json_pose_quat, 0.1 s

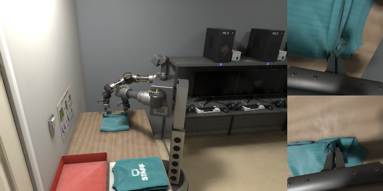R 651 -104 44, 0 27 -96, 36 -90 -25, 6. L 450 -173 46, 5 -13 -99, 35 -93 14, 3. Base. Camera -93 1556 1025, 18 -90 -39, -98 -21 2
{"right": {"position": [0.651, -0.104, 0.044], "rotation": [0.135, -0.974, -0.180, -0.027], "gripper": 0.006}, "left": {"position": [0.450, -0.173, 0.046], "rotation": [0.070, 0.981, 0.179, 0.014], "gripper": 0.003}, "base": [0.000, 0.000, 0.000]}

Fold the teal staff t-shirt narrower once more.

{"right": {"position": [0.651, -0.102, 0.039], "rotation": [0.138, -0.974, -0.176, -0.030], "gripper": 0.011}, "left": {"position": [0.449, -0.171, 0.038], "rotation": [0.067, 0.981, 0.179, 0.011], "gripper": 0.018}}
